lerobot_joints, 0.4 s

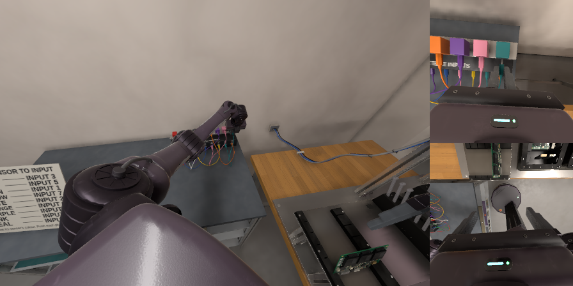R joints 164 40 -109 129 -79 61 -150, 294 -132 1300, 0 0 -100, -56 -83 0, 110. L joints 54 26 -20 38 -44 -68 90, 696 430 941, 23 29 -93, 77 -63 0, 11. Torso joints 822. Base. Head 42 45. Camera 116 55 1535, 52 47 -71, 67 -74 0
{"right_j1.pos": 163.6, "right_j2.pos": 39.8, "right_j3.pos": -109.0, "right_j4.pos": 129.3, "right_j5.pos": -79.4, "right_j6.pos": 61.3, "right_j7.pos": -150.4, "right_grip.pos": 100, "left_j1.pos": 54.4, "left_j2.pos": 25.9, "left_j3.pos": -19.7, "left_j4.pos": 38.2, "left_j5.pos": -43.9, "left_j6.pos": -67.8, "left_j7.pos": 89.9, "left_grip.pos": 10, "t1.pos": 821.8, "forward.pos": 0.0, "left.pos": 0.0, "turn_left.pos": 0.0, "pan.pos": 42.1, "tilt.pos": 45.1}

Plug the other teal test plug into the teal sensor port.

{"right_j1.pos": 163.5, "right_j2.pos": 39.7, "right_j3.pos": -109.1, "right_j4.pos": 129.2, "right_j5.pos": -79.4, "right_j6.pos": 61.2, "right_j7.pos": -150.5, "right_grip.pos": 100, "left_j1.pos": 55.4, "left_j2.pos": 25.6, "left_j3.pos": -20.4, "left_j4.pos": 36.4, "left_j5.pos": -42.7, "left_j6.pos": -67.0, "left_j7.pos": 88.7, "left_grip.pos": 0, "t1.pos": 821.8, "forward.pos": -0.1, "left.pos": -0.1, "turn_left.pos": 0.0, "pan.pos": 42.1, "tilt.pos": 45.1}
